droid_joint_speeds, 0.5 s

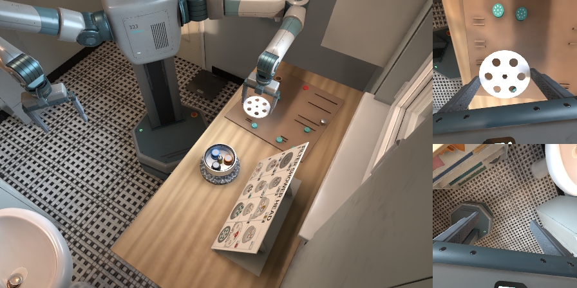R joints -16 125 19 122 -60 73 -142, 446 -403 251, 0 0 -100, 0 -100 0, 128. L joints 99 67 -105 119 -87 82 3, 488 373 74, -5 -3 -100, 74 67 -6, 125. Torso joints 681. Base. Camera 1245 -96 1088, -52 18 -84, 35 94 -1

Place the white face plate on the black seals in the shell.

[0.00, 0.00, 0.00, 0.00, 0.00, 0.00, 0.00, 0.00, 0.03, -0.30, 0.02, -0.15, 0.07, -0.01, 0.03, 0.14, 0.001, 0.000, 0.000, 0.000]
